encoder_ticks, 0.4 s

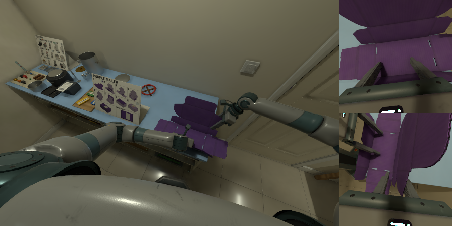R joints 65 48 -87 105 81 -64 -25, 553 -192 116, -1 32 -95, 98 -17 -7, 44. L joints 37 19 -88 114 7 -91 80, 467 -15 19, 51 -8 -86, -16 -99 0, 104. Torso joints 870. Base. Head 12 54. Camera 126 14 765, 57 12 -81, 21 -98 0
2793,2594,1054,3238,2972,1320,1763,44,2471,2261,1052,3347,2133,1015,2962,104,870,0,0,2048,2184,2662

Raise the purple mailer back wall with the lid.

2772,2643,1087,3169,3094,1317,1818,44,2469,2262,1050,3337,2139,1026,2958,104,869,0,0,2048,2182,2661
